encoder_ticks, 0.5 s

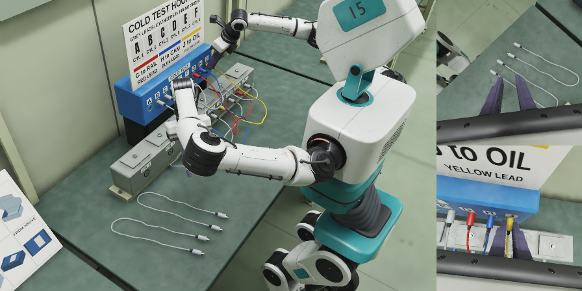R joints 102 16 -92 55 83 -74 35, 708 -117 223, 46 5 -88, 11 -99 1, 13. L joints 129 53 -125 101 -65 105 11, 371 347 200, -32 19 -93, 50 87 0, 27. Torso joints 306. Base. Camera -230 967 1103, 47 -57 -68, -76 -65 1
3205,2226,1001,2679,2988,1202,2447,13,3514,2647,623,3200,1314,3242,2170,27,306,0,0,2048

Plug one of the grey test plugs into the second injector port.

3205,2224,1003,2675,2997,1191,2443,27,3514,2647,623,3201,1314,3242,2171,27,306,0,0,2048
